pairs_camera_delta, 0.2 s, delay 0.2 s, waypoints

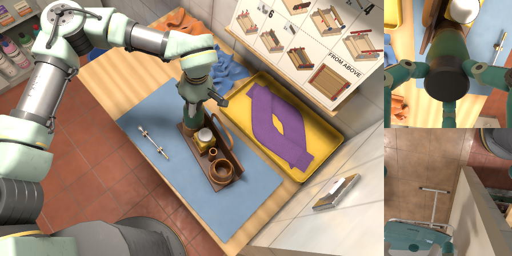R 210 613 394, 0 40 92, -36 -85 38, 142, tips 0 -82 147, 71 41 147, -71 41 147. L 9 -74 754, -1 36 93, -18 92 -35, 44, tips 0 27 144, 22 -19 144, -31 -16 145. Base. Camera 891, 0 -40 -92

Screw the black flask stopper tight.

R: position x=+1 y=+0 z=+0 | L: position x=+0 y=+7 z=+8 rotation rx=-1.1 ry=+7.9 rz=+20.9 grip=-15 thumb thumb_x=+0 thumb_y=-26 thumb_z=-13 index index_x=-32 index_y=+25 index_z=-22 middle middle_x=+40 middle_y=+21 middle_z=-24
